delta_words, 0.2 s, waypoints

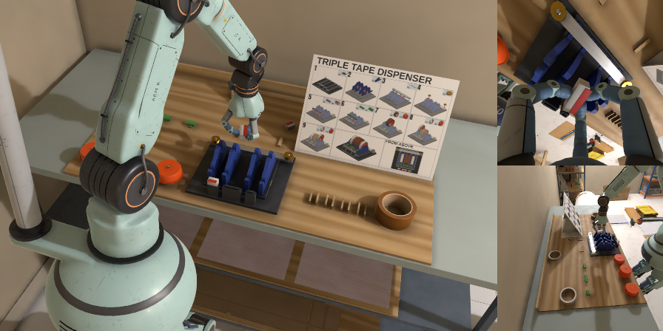R 21 893 1056, 0 100 0, 100 0 -6, 15, tips 0 -21 133, 11 7 132, -10 7 132. Base. Camera 1035, 2 69 72, 100 -3 0

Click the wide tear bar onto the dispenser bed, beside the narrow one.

R left 9 down 3 near 35 cw 26 close 14t500506496i499495498m501494498 B500500500
